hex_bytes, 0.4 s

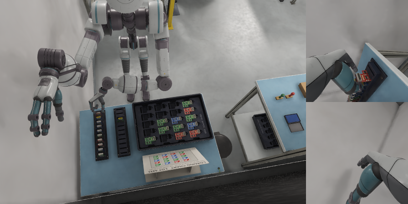R -344 678 209, 4 59 -81, 2 -81 -58, 119, tips 21 -14 152, 30 130 154, 6 130 154. L -411 1486 562, 12 69 -72, 99 -1 15, 26, tips 21 -26 153, 22 -90 155, 9 -54 93. Base. Camera 1582, 2 92 40, 100 -2 0

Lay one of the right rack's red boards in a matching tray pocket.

8008008008008008000008008008008008008008008008008158068307F380A7F8CBC7FF7DE80080081E800800800800800800800
